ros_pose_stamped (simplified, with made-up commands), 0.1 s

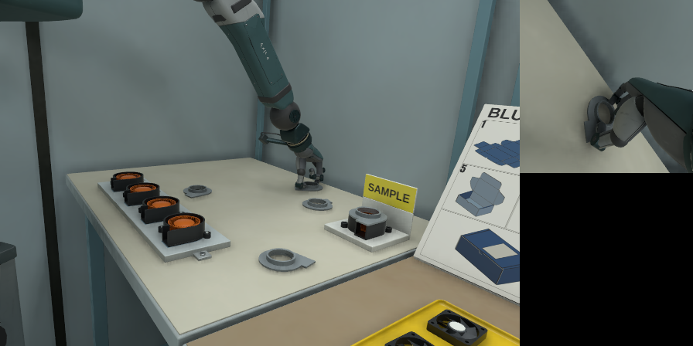R 631 -380 2, -3 -12 -99, 90 -43 2, 27, tips 17 19 107, 16 78 107, 6 44 68. Base. Camera -354 -562 286, 92 31 -24, 33 -94 5
pose: {position: {x: 0.6309, y: -0.3798, z: 0.0019}, orientation: {x: 0.844, y: 0.532, z: -0.046, w: 0.041}}
gripper: {position: 0.0267}
thumb: {thumb_x: 0.0166, thumb_y: 0.0188, thumb_z: 0.1066}
index: {index_x: 0.0160, index_y: 0.0775, index_z: 0.1074}
middle: {middle_x: 0.0063, middle_y: 0.0436, middle_z: 0.0684}
base: {forward: 0.0000, left: 0.0000, turn_left: 0.000}

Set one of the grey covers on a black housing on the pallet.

pose: {position: {x: 0.6307, y: -0.3808, z: 0.0028}, orientation: {x: 0.845, y: 0.531, z: -0.046, w: 0.042}}
gripper: {position: 0.0307}
thumb: {thumb_x: 0.0156, thumb_y: 0.0159, thumb_z: 0.1076}
index: {index_x: 0.0150, index_y: 0.0805, index_z: 0.1104}
middle: {middle_x: 0.0063, middle_y: 0.0436, middle_z: 0.0688}
